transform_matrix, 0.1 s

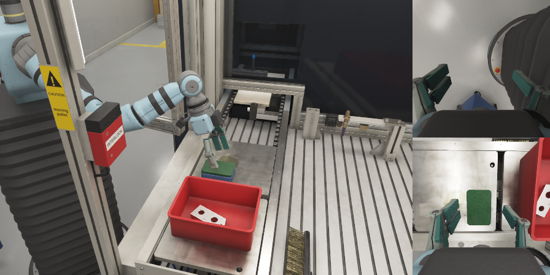R 427 -577 1031, 23 -24 -94, -71 -71 1, 88. L 53 269 588, 10 7 -99, -2 -100 -8, 120. Camera 9 -1253 1595, 41 74 -53, 87 -50 -1
right matrix: 0.667 -0.707 0.234 0.427 -0.663 -0.707 -0.244 -0.577 0.338 0.007 -0.941 1.031; gripper: 0.088
left matrix: 0.995 -0.023 0.100 0.053 -0.031 -0.997 0.074 0.269 0.098 -0.077 -0.992 0.588; gripper: 0.120

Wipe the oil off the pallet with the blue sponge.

right matrix: 0.668 -0.704 0.241 0.431 -0.661 -0.710 -0.243 -0.572 0.342 0.003 -0.940 1.025
left matrix: 0.995 -0.024 0.101 0.052 -0.031 -0.997 0.074 0.269 0.099 -0.077 -0.992 0.588
